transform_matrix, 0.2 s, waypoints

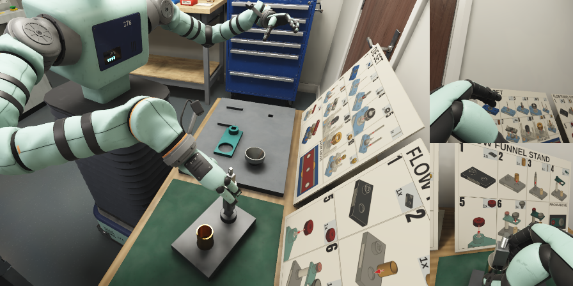R 613 -261 114, 27 44 -86, 87 -49 1, 19, tips 13 22 104, 18 53 105, 3 54 105. L 520 299 251, 25 -89 -39, -90 -7 -42, 81, tips 13 10 103, 18 -89 104, 3 -89 105. Camera 741 -554 492, -37 68 -63, 88 47 -1
right matrix: 0.417 0.869 0.265 0.613 0.749 -0.494 0.441 -0.261 0.514 0.015 -0.858 0.114; gripper: 0.019; thumb: 0.013 0.022 0.104; index: 0.018 0.053 0.105; middle: 0.003 0.054 0.105
left matrix: -0.348 -0.903 0.251 0.520 -0.458 -0.069 -0.886 0.299 0.818 -0.423 -0.390 0.251; gripper: 0.081; thumb: 0.013 0.010 0.103; index: 0.018 -0.089 0.104; middle: 0.003 -0.089 0.105

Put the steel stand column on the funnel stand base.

right matrix: 0.417 0.869 0.265 0.613 0.749 -0.494 0.441 -0.260 0.515 0.015 -0.857 0.110; gripper: 0.004; thumb: 0.016 0.042 0.098; index: 0.017 0.040 0.100; middle: 0.004 0.047 0.102
left matrix: -0.348 -0.903 0.251 0.520 -0.458 -0.070 -0.886 0.299 0.818 -0.423 -0.389 0.251
